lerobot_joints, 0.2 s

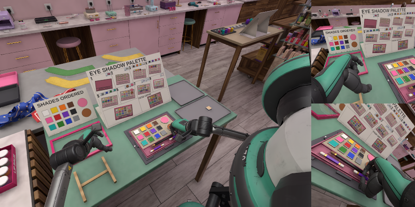R joints -25 19 -15 132 -22 -74 50, 335 -215 17, 8 -4 -100, 90 -42 9, 0, tips 18 36 106, 19 55 108, 7 45 65, -10 42 57, -21 41 53. L joints 65 40 -81 84 -90 33 -156, 539 31 107, -20 -53 -82, -94 35 0, 45, tips 15 -6 124, 15 -87 126, 6 -44 74, -10 -40 66, -22 -39 59. Torso joints 382. Base. Camera 171 262 658, 39 -65 -66, -85 -53 3
{"right_j1.pos": -24.7, "right_j2.pos": 18.6, "right_j3.pos": -15.5, "right_j4.pos": 132.3, "right_j5.pos": -22.3, "right_j6.pos": -74.3, "right_j7.pos": 50.4, "right_grip.pos": 0, "right_thumb_x.pos": 17.9, "right_thumb_y.pos": 36.1, "right_thumb_z.pos": 105.9, "right_index_x.pos": 18.7, "right_index_y.pos": 55.1, "right_index_z.pos": 108.0, "right_middle_x.pos": 6.7, "right_middle_y.pos": 45.0, "right_middle_z.pos": 64.6, "right_ring_x.pos": -9.8, "right_ring_y.pos": 42.0, "right_ring_z.pos": 57.1, "right_little_x.pos": -21.4, "right_little_y.pos": 40.7, "right_little_z.pos": 52.6, "left_j1.pos": 64.9, "left_j2.pos": 40.1, "left_j3.pos": -80.8, "left_j4.pos": 84.1, "left_j5.pos": -89.8, "left_j6.pos": 33.5, "left_j7.pos": -156.2, "left_grip.pos": 46, "left_thumb_x.pos": 15.0, "left_thumb_y.pos": -5.9, "left_thumb_z.pos": 124.3, "left_index_x.pos": 15.1, "left_index_y.pos": -87.4, "left_index_z.pos": 125.6, "left_middle_x.pos": 6.2, "left_middle_y.pos": -43.6, "left_middle_z.pos": 74.2, "left_ring_x.pos": -9.8, "left_ring_y.pos": -40.1, "left_ring_z.pos": 65.9, "left_little_x.pos": -21.6, "left_little_y.pos": -39.1, "left_little_z.pos": 59.4, "t1.pos": 382.4, "forward.pos": 0.0, "left.pos": 0.0, "turn_left.pos": 0.0}

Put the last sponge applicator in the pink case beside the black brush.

{"right_j1.pos": -24.9, "right_j2.pos": 18.9, "right_j3.pos": -15.3, "right_j4.pos": 132.2, "right_j5.pos": -21.9, "right_j6.pos": -73.8, "right_j7.pos": 50.2, "right_grip.pos": 0, "right_thumb_x.pos": 18.3, "right_thumb_y.pos": 39.0, "right_thumb_z.pos": 104.7, "right_index_x.pos": 19.3, "right_index_y.pos": 51.3, "right_index_z.pos": 106.1, "right_middle_x.pos": 6.7, "right_middle_y.pos": 45.0, "right_middle_z.pos": 64.6, "right_ring_x.pos": -10.0, "right_ring_y.pos": 41.3, "right_ring_z.pos": 57.4, "right_little_x.pos": -21.0, "right_little_y.pos": 40.8, "right_little_z.pos": 52.6, "left_j1.pos": 64.9, "left_j2.pos": 40.1, "left_j3.pos": -80.8, "left_j4.pos": 84.1, "left_j5.pos": -89.7, "left_j6.pos": 33.5, "left_j7.pos": -156.2, "left_grip.pos": 46, "left_thumb_x.pos": 14.9, "left_thumb_y.pos": -5.9, "left_thumb_z.pos": 124.3, "left_index_x.pos": 15.1, "left_index_y.pos": -87.8, "left_index_z.pos": 125.8, "left_middle_x.pos": 6.2, "left_middle_y.pos": -43.5, "left_middle_z.pos": 74.4, "left_ring_x.pos": -9.8, "left_ring_y.pos": -40.1, "left_ring_z.pos": 66.0, "left_little_x.pos": -21.4, "left_little_y.pos": -38.8, "left_little_z.pos": 58.9, "t1.pos": 382.4, "forward.pos": 0.0, "left.pos": 0.0, "turn_left.pos": 0.0}
